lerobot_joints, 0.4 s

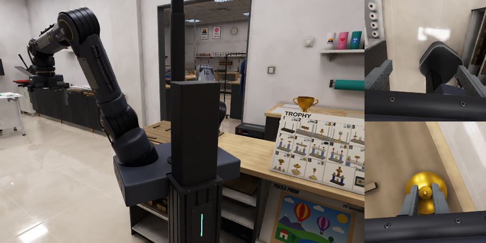R joints 14 57 -13 63 18 30 -50, 690 -367 912, 48 12 -87, 23 -97 0, 22. L joints 10 -11 -17 100 -21 81 4, 278 440 1184, 0 0 -100, 50 -86 0, 110. Torso joints 591. Base. Camera -766 324 1361, 87 -40 -27, -42 -91 0
{"right_j1.pos": 13.8, "right_j2.pos": 57.4, "right_j3.pos": -12.9, "right_j4.pos": 62.5, "right_j5.pos": 18.3, "right_j6.pos": 30.3, "right_j7.pos": -49.6, "right_grip.pos": 20, "left_j1.pos": 10.3, "left_j2.pos": -10.7, "left_j3.pos": -17.5, "left_j4.pos": 100.4, "left_j5.pos": -21.1, "left_j6.pos": 80.5, "left_j7.pos": 4.1, "left_grip.pos": 100, "t1.pos": 590.8, "forward.pos": 0.0, "left.pos": 0.0, "turn_left.pos": 0.0}

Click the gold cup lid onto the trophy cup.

{"right_j1.pos": 11.5, "right_j2.pos": 53.9, "right_j3.pos": -15.4, "right_j4.pos": 63.2, "right_j5.pos": 18.9, "right_j6.pos": 33.5, "right_j7.pos": -48.6, "right_grip.pos": 0, "left_j1.pos": 10.3, "left_j2.pos": -10.7, "left_j3.pos": -17.4, "left_j4.pos": 100.3, "left_j5.pos": -21.1, "left_j6.pos": 80.6, "left_j7.pos": 4.2, "left_grip.pos": 100, "t1.pos": 590.3, "forward.pos": 0.1, "left.pos": 0.1, "turn_left.pos": 0.0}
